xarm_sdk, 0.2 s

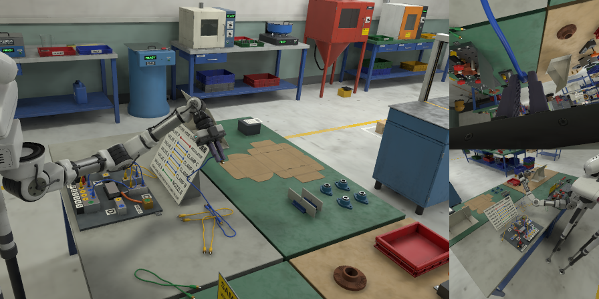R 891 8 359, 23 -67 -70, 97 24 8, 13. Base. Camera 405 -1191 1003, 35 83 -43, 93 -36 5
arm.set_servo_cartesian([891.4, 8.1, 359.1, 173.1, 44.9, 98.9])
arm.set_gripper_position(97)
base.move(0.0, 0.0, 0.0)

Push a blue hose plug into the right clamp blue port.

arm.set_servo_cartesian([877.8, 18.5, 399.2, 165.2, 44.4, 92.7])
arm.set_gripper_position(3)
base.move(-0.1, 0.0, 0.0)
